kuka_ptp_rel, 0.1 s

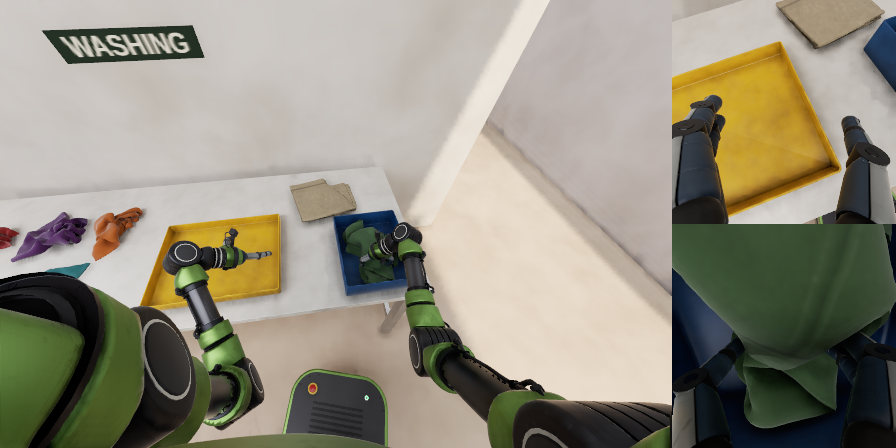R joints -7 18 74 41 -92 79, 584 -84 41, 13 4 -99, 28 -96 0, 85, tips 0 -52 146, 12 50 147, -12 50 147. L joints 41 -2 117 55 -108 44, 496 379 193, 71 0 -71, -13 -98 -13, 126, tips 0 75 145, 12 -74 147, -12 -74 147. Torso joints 670. Base. Head 8 52. Camera 108 11 889, 61 9 -79, 14 -99 0

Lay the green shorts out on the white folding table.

R: GRIP(85.6)
